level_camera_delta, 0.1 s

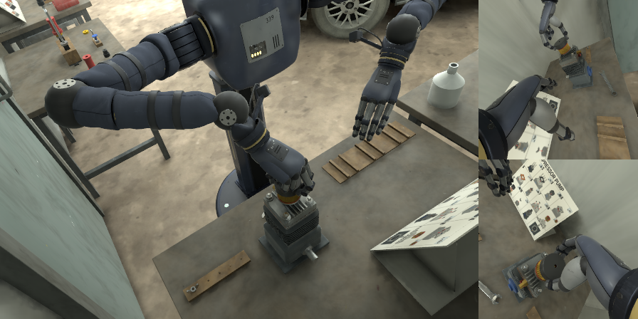R 10 625 474, 0 100 0, 88 0 -48, 52, tips 15 5 124, 24 73 125, 6 71 125, -10 43 56, -22 42 50. L 215 647 667, -14 98 -13, 50 18 85, 96, tips 15 14 122, 21 -109 123, 4 -109 124, -13 -109 121, -28 -107 100. Base. Camera 894, -12 74 66, 99 16 0

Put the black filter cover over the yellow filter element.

R500502500500500500485t501512499i499494498m500494498r500500500l501500500 L500500500t500500500i500500500r500500500l500500499 B500500500
